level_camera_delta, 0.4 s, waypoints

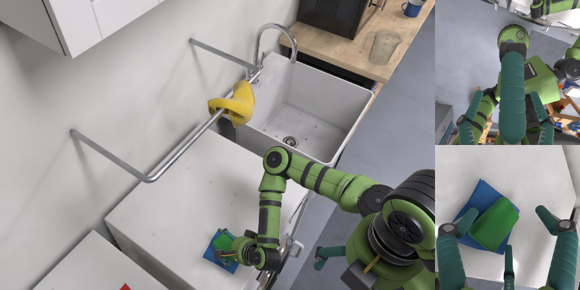R 28 1125 475, -47 72 51, -48 -69 53, 97. L 209 541 169, 0 100 0, -17 0 99, 102. Camera 2033, 0 78 63, 100 0 0

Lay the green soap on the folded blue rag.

R530430470490501492500 L500501500
